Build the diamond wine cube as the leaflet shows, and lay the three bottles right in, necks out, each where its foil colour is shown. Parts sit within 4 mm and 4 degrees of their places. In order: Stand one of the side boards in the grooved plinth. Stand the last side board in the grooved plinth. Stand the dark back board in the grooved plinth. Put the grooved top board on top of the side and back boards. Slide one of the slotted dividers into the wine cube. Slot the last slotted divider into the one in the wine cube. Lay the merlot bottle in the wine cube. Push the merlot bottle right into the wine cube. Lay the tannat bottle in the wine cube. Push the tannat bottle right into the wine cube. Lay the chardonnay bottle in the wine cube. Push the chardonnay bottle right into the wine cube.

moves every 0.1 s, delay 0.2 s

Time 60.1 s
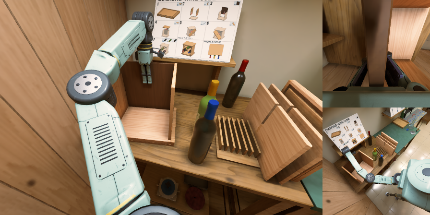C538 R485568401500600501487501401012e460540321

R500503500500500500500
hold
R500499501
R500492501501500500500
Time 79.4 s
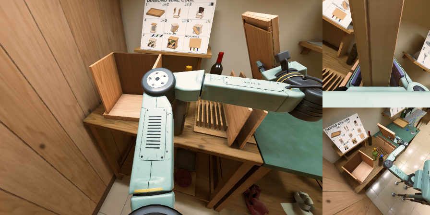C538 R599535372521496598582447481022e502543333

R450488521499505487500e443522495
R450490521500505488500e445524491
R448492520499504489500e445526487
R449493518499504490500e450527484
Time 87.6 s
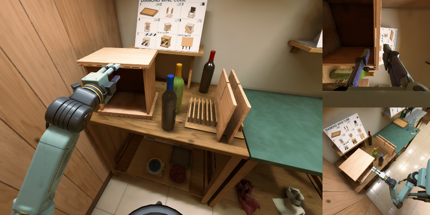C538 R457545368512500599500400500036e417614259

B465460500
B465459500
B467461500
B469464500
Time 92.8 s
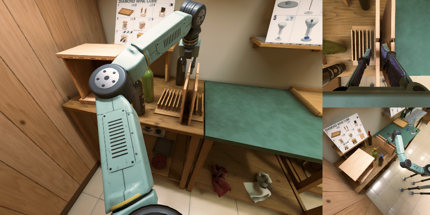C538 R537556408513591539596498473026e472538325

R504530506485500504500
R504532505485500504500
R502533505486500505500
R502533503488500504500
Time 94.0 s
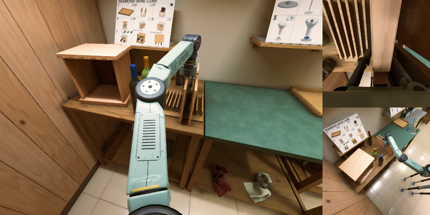C538 R539589411502600500596498473026e495552336

R500502500500500500474
hold
hold
hold
hold
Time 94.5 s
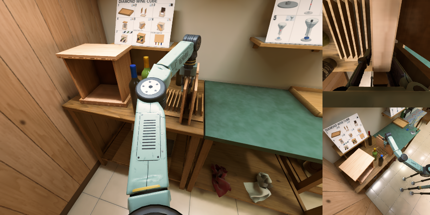C538 R539589411502600499596498473023e496552336

hold
hold
hold
R499498500
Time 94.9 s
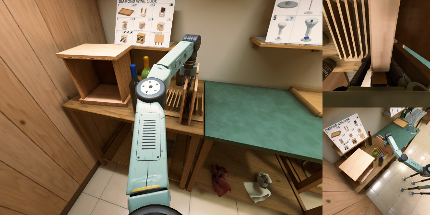C538 R540589411502600499596498473012e495552336

R499492500
R499481500
R500470500
R500468500
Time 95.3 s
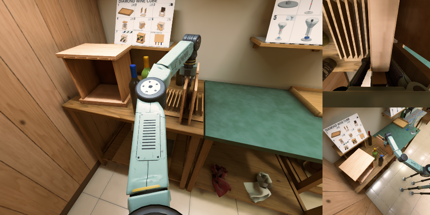C538 R539588411502600499596497474012e496551336

R500474500
R500484500
R500492500
hold
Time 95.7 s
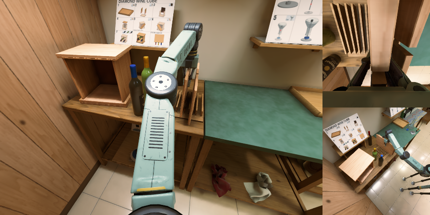C538 R539577411502600499596498473012e504546334

hold
hold
R488493497502503500500
R475487493503506500500
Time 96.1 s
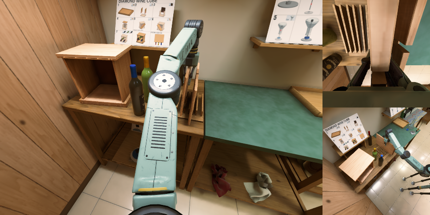C538 R539575411502600499596498473012e506545334

R461482487505508499500
R455481483505510498500
R452482480506510498500
R452483476507510498500e435498478
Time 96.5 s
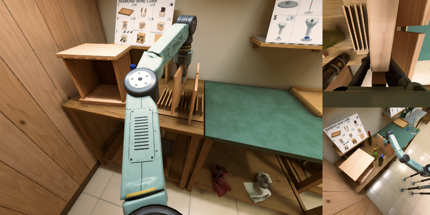C538 R527570407502600505593500464012e489543332

R454487473508509499500e436501471
R455490470509508498500
R457493466510507498500
R459496463511507498500
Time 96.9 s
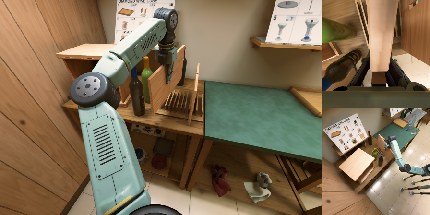C538 R507565397505599516587503451012e461542322

R461499462512506498500
R462501460513505498500
R463503459514505498500
R466504460515505498500e460536445
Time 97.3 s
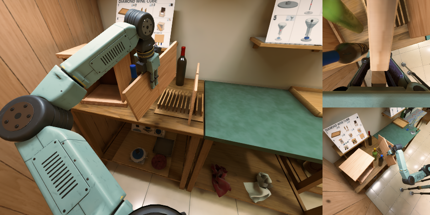C538 R490564381510594533582511444012e435546302

R466504461516504499500e466541443
R465504461516504500500
R464505463517505500500
R464505467518505500500
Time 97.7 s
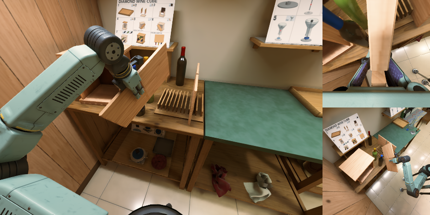C538 R475566364514583554578524442012e417561277

R464504473518504500500
R463504479518504501500
R460506485518505501500
R457506492518504500500
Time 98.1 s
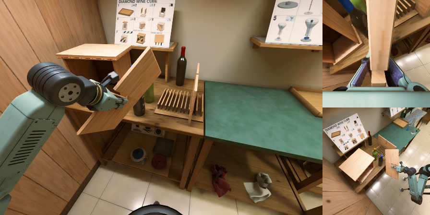C538 R460569351518566573574540445012e411584252

R454508500517503500500
R449509507517503500500
R450509515515502499500
R452510520514500499500
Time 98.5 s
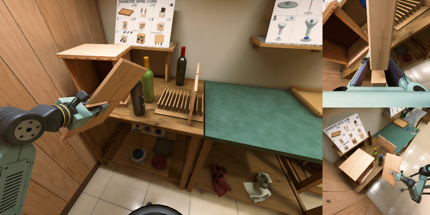C538 R440572349523545586569555453012e418611238

R454510525513499500500
R455510528512498500500
R458511530512498500500
R461513532513498500500
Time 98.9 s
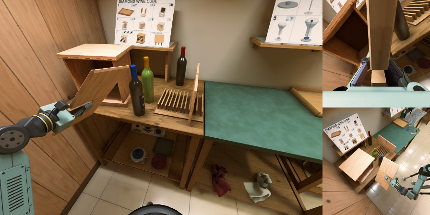C538 R419577358525526593569563464012e425626241

R463516535514497500500
R466517536514496499500
R472515531512496499500
R479511523509496499500
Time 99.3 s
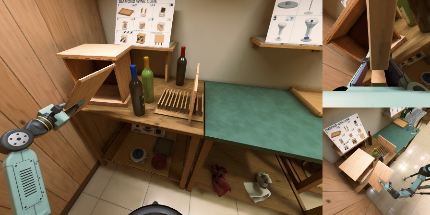C538 R402584372522507597569569479012e429632250

R489504513506497499500
hold
hold
hold
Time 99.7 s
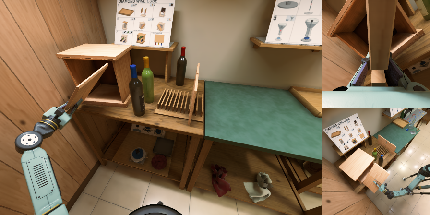C538 R394589380518496598570570490012e432636258

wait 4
R501498500
hold
hold
hold
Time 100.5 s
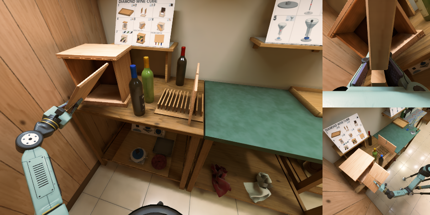C538 R395588380518496598570570490012e432636258

R501498506500501501500
R502498512500502501500
R502499514500501501500
R501500513
R499501509
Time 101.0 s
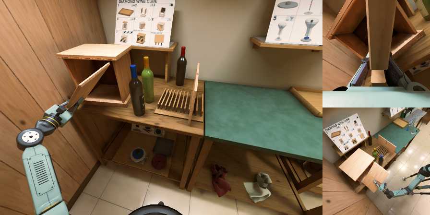C538 R395588383519497598569571489012e431634260

R498502505
R499500503
R500499504499499499500
R500498504498498498500
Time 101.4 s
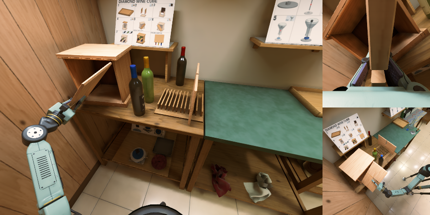C538 R395589387520497598568572489012e431633263

R499497504
R499498506499499498500
R501498510499499499500
R504498513499498500500
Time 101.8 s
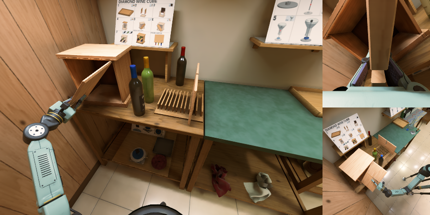C538 R395588389518498598570571488012e430632263

R505498517499498500500
R505499521499499500500
R505499523499499500500
R505499523500499500500
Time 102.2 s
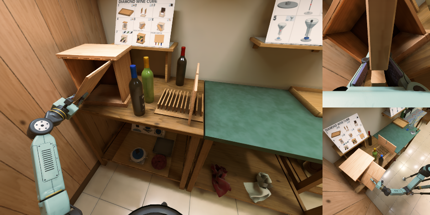C538 R396587394516500599570570488012e429629266

R504499522
R503499527
R504499532
R505499535
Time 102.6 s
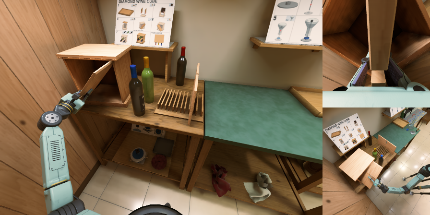C538 R398587404515501599570571489012e428626272

R505499535
R505499535
R505499535
R505499536
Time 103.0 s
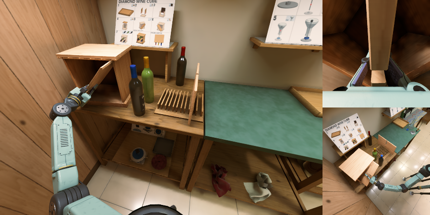C538 R400587419515501599570571489012e429620283

R505499534
R504499528
R503499519
R502499512
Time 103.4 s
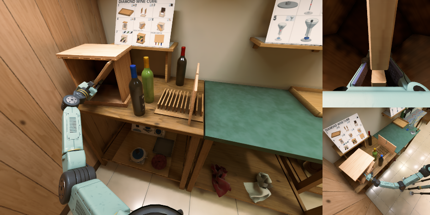C538 R402587434515501599570571489012e432613296

R501498508
R501499504
hold
R500499500
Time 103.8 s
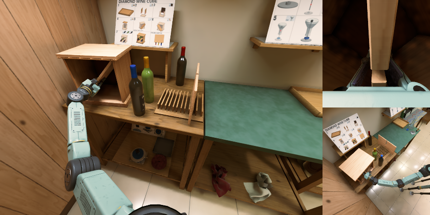C538 R403587441515501599570571489012e434608302

hold
R500499500499500500515
hold
hold
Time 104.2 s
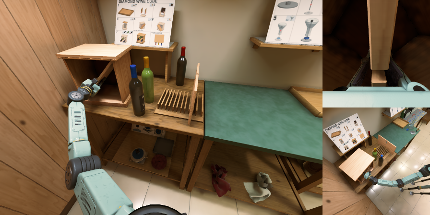C538 R403587441515501599569571489012e434608302

hold
hold
hold
R500501497
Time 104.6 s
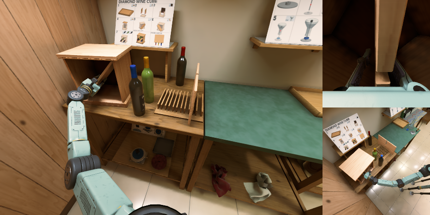C538 R403587441515502599569571488027e434608302

R498501486
R496500472
R494499459
R493500449
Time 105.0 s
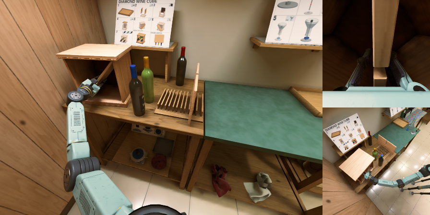C538 R403587439515502599569571488027e433610300

R493501446
R495499446501501499500
R504490458506503498500
R513480469511506496500
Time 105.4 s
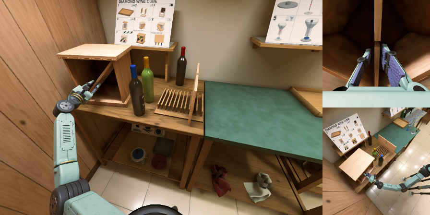C538 R400587418514502599570571489027e428620282

R521474478513508495500
R526469481515509494500
R532469481515510492500
R536471480514511491500
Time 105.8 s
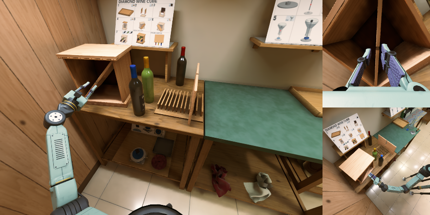C538 R404580403520488597573568493027e431629273

R538471480513511490500
R541469481513511489500
R543468484512511488500
R543467487511510488500
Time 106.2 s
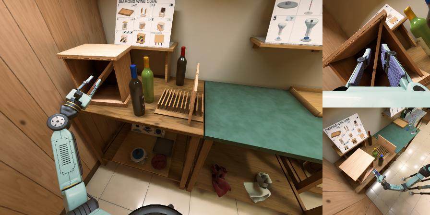C538 R419567395531466589580560495027e437637274

R544465492511508487500
R542464496510506487500
R542464500509505487500
R543465503508505486500
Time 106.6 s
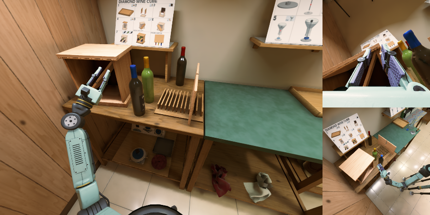C538 R435555390534449579588547492027e444642277

R545470506505505486500
R549474508502507487500
R551481508499508488500
R554486508497510490500
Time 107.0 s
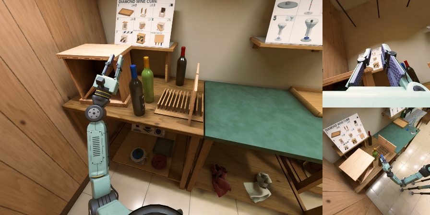C538 R456538390527433569595528489027e448643284

R555495507494510493500e449444495
R554504506490510495500e456441498
R554510505486509497500
R554511502485508500500
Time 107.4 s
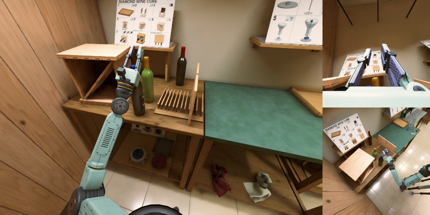C538 R479532394527431568596512475027e434627285

R553514497484506502500
R550516492482504503500
R547517488481502504500
R542517486481500505500
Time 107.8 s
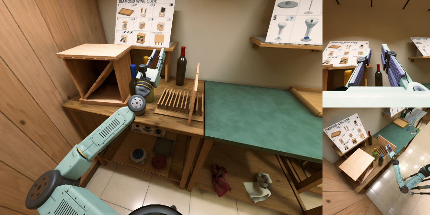C538 R502536394534446577593504462027e422600287

R539517485481498505500
R536516484481496506500
R533516482481495506500
R531516481482495506500e523446511
